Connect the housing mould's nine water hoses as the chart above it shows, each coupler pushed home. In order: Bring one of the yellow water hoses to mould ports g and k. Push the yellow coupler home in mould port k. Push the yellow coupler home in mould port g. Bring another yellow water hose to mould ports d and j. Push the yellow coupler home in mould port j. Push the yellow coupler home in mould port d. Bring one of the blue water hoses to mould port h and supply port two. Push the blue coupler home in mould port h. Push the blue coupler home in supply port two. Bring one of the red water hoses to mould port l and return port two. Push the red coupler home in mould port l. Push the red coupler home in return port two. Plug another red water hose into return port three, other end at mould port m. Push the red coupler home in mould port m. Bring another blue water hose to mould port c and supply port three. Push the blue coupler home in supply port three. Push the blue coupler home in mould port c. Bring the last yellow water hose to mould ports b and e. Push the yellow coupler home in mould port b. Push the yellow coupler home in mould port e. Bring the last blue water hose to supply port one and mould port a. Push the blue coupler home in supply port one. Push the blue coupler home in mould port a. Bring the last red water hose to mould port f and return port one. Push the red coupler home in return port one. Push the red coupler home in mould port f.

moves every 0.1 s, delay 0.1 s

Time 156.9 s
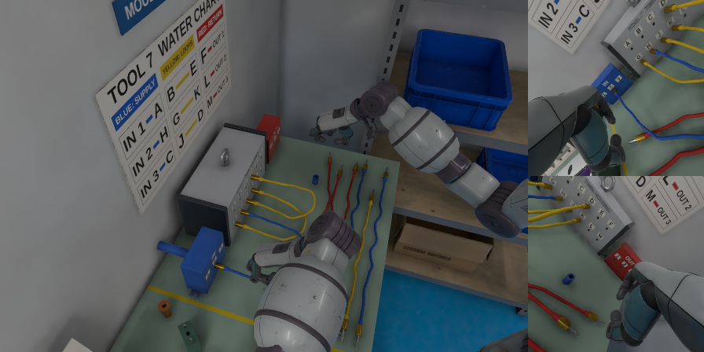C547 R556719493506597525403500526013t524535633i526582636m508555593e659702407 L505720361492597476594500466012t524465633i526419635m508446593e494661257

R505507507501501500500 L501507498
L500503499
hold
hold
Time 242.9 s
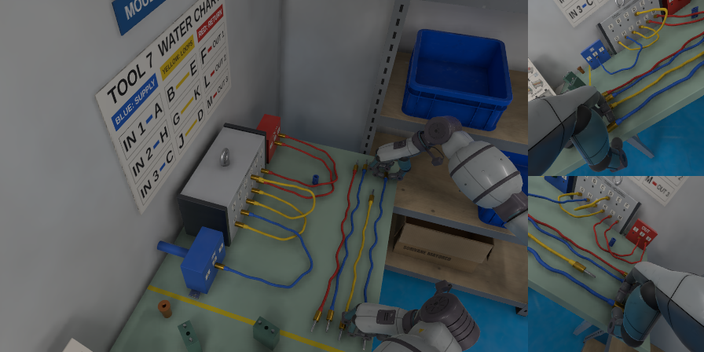C547 R602740472500600501405500531001t524541632i527571635m509553587e684705372 L563740341499600500595501468019t524470634i526417635m508446593e514683245

Rt501507498m500500496 L501502500t500497500i501505501
Lt500497500
Rm500500496 L501501500t500497500i501505501
Lt500496500i500505501
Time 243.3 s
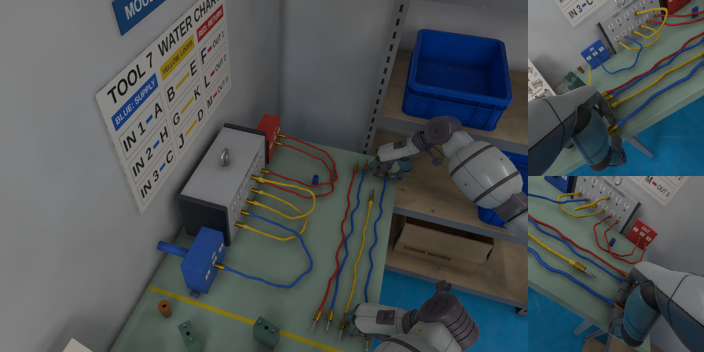C547 R602740472500600501405500531001t524541632i527571635m509554583e684705372 L563740341499600500595501468012t524466634i527422635m508446593e514683245

Li500505500
Rm500501498 Lt500496500i500505500
R500500499 Li501505500
L501501500t500496500i500501501
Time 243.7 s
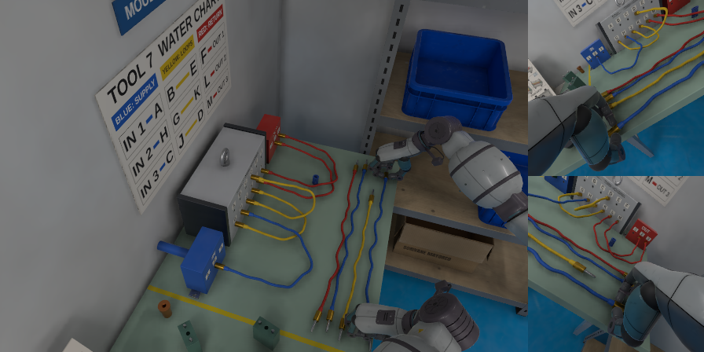C547 R602740472500600501405500531001t524541632i527571635m509554580e684705372 L563740340499600500595501468005t524462634i527427635m508446593e514683245

Rm500502499 Lt500499498i500501499m500500499
R499500500 Lt500496498i500504498m500500496
Lt501494497i501506497
Lm500500496
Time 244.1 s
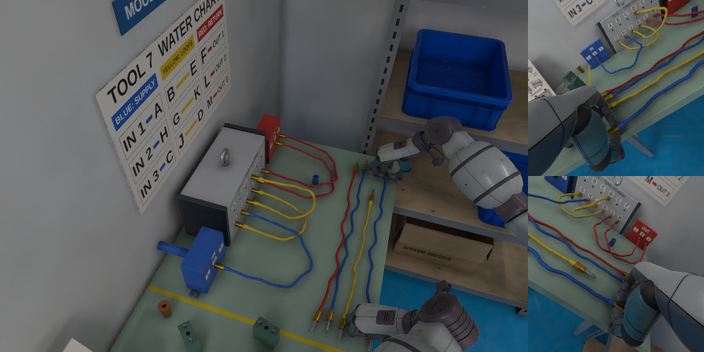C547 R602740472500600501405500531002t524541632i527571635m509556578e684705372 L564740340500600500595500468003t524461633i527429634m508446590e514683245

L500500500t501492498i501507498m500500496
Lm500500496
Lm500500496
R500498500 L501499500t501493497i501507497m500500496
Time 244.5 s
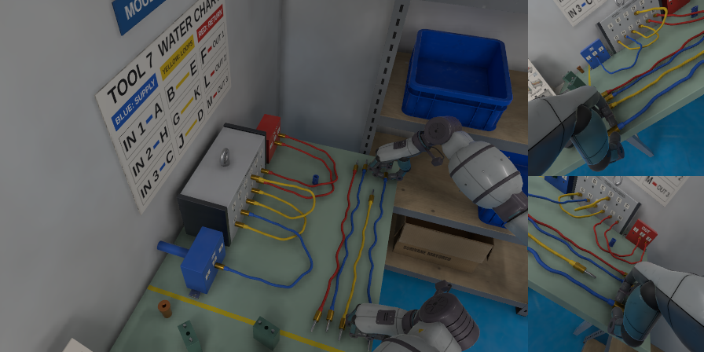C547 R602740472500600501405500531002t524541632i527571635m509556578e684705372 L564740340500600500595500468002t524460633i527429635m508446586e514683245

R500495500e497501500 L500497500e497498503
R500492500 L500493500m500500496
R500490500 L500489500
R500488500 L500487500
